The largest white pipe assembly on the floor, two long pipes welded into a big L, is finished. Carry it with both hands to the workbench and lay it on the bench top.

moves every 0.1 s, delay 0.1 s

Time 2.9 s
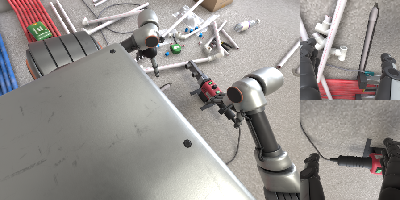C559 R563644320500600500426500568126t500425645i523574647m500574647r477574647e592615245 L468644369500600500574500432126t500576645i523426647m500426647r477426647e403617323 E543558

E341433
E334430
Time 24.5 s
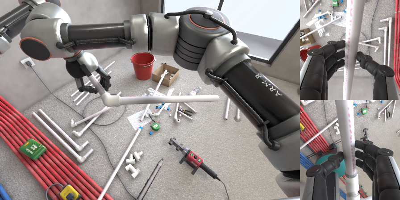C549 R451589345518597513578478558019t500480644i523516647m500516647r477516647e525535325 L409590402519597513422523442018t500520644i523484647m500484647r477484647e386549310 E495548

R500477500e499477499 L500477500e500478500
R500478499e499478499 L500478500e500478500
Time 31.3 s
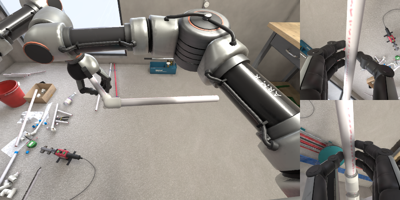C549 R451591345518598513578478558019t500480644i523516647m500516647r477516647e527536325 L409591402518598513422522442018t500521644i523485647m500485647r477485647e388549311 E495548

B496471489
B498476490
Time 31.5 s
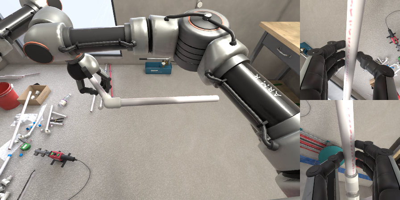C549 R451591345518598512578478558019t500480644i523516647m500516647r477516647e525536324 L409591401518598513422522442018t500521644i523485647m500485647r477485647e386549310 E495548

B499480492
B498485494
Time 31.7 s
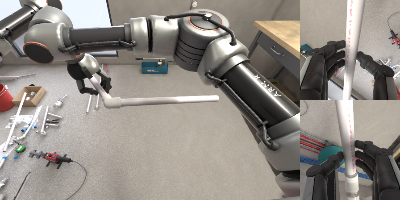C549 R451591345518598513578478558019t500480644i523516647m500516647r477516647e525536325 L409591402518597513422522442018t500521644i523485647m500485647r477485647e386549310 E495548

B499490496
B500495498
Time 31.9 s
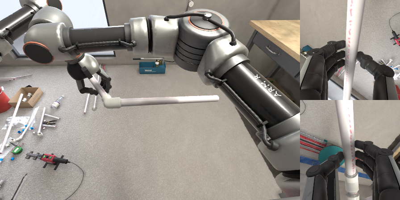C549 R451591345518598513578478558019t500480644i523516647m500516647r477516647e525536325 L409591402518598513422522442018t500521644i523485647m500485647r477485647e385549310 E495548

B500497499
B500496499
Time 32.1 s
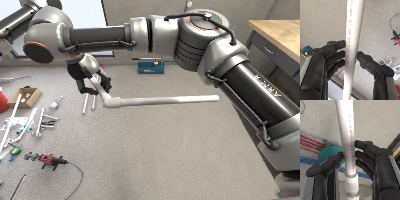C549 R451591345518597513578478558019t500480644i523516647m500516647r477516647e525536325 L409591402518597513422522442018t500521644i523485647m500485647r477485647e386549310 E495548

B499492497
B499486495
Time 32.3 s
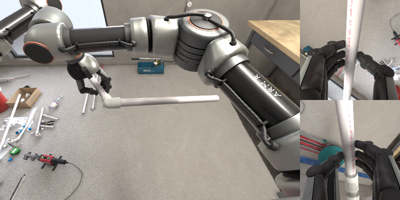C549 R451591345519597513578477558019t500480644i523516647m500516647r477516647e527536324 L409592402519597513422523442018t500521644i523485647m500485647r477485647e387549310 E495548

B499481493
B498476491
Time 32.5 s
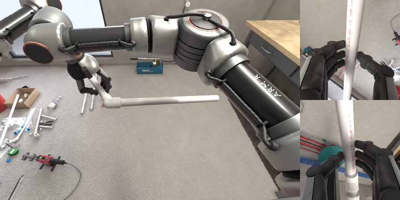C549 R451591345519597513578477558019t500480644i523516647m500516647r477516647e525536325 L409591402519597513422523442018t500521644i523485647m500485647r477485647e386549310 E495548

B499472489
B499468487
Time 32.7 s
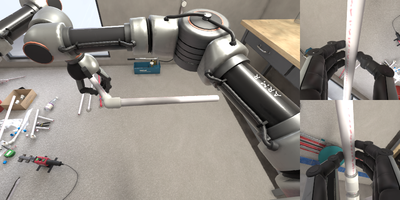C549 R451591345519597513578477558019t500480644i523516647m500516647r477516647e528536325 L409591402519597513422523442018t500521644i523485647m500485647r477485647e388549311 E495548

B499464486
B499459484
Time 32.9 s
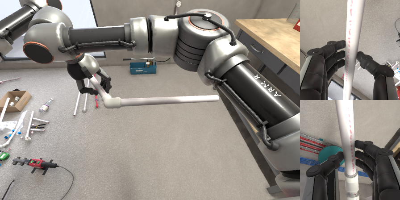C549 R451591345519597513578477558019t500480644i523516647m500516647r477516647e528536325 L409592402519597513422523442018t500521644i523485647m500485647r477485647e389549311 E495548

B499455483
B500451482
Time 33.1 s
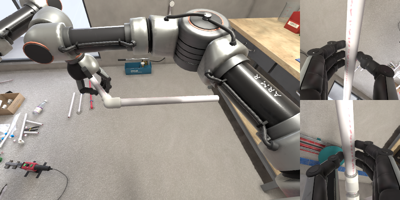C549 R451591345519597513578478558019t500480644i523516647m500516647r477516647e529536325 L409592402519597513422522442018t500521644i523485647m500485647r477485647e390549311 E495548

B501448480
B502445479
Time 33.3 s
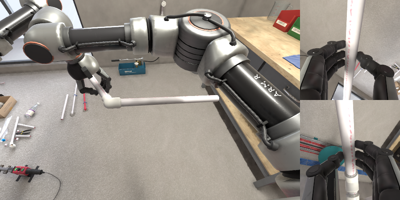C549 R451591345519597513578478558019t500480644i523516647m500516647r477516647e529536325 L409591402519597513422522442018t500521644i523485647m500485647r477485647e390549312 E495548

B502441478
B504438477
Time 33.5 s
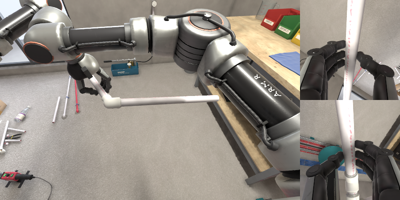C549 R451591345519597513578478558019t500480644i523516647m500516647r477516647e530536325 L409592402519597513422522442018t500521644i523485647m500485647r477485647e391549312 E495548

B506436476
B506434475
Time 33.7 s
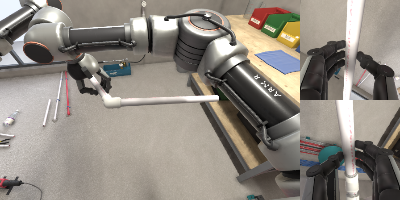C549 R451591345519597513578478558019t500480644i523516647m500516647r477516646e525536325 L409591402518597513422522442018t500521644i523485647m500485647r477485647e386549310 E495548

B508432474
B510431474
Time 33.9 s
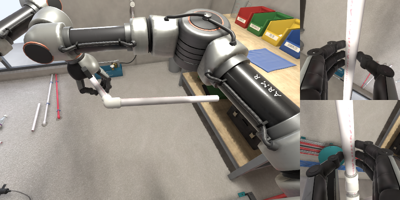C549 R451591345519597513578478558019t500480644i523516647m500516647r477516647e530536325 L409591402519597513422522442018t500521644i523485647m500485647r477485647e391549312 E495548

B511430474
B513429473
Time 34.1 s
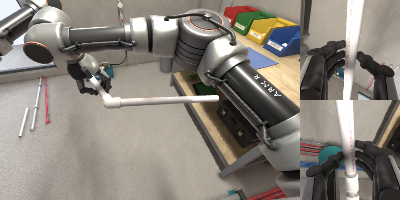C549 R451591345518597513578478558019t500480644i523516647m500516647r477516646e530536326 L409591402518597513422522442018t500521644i523485647m500485646r477485647e391549313 E495548

B514429473
B515430473
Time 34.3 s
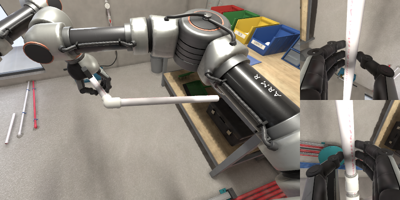C549 R451591345518597513578478558019t500480644i523516647m500516647r477516646e525536325 L409591402518597513422522442018t500521644i523485647m500485646r477485647e386549310 E495548

B517430473
B519431473
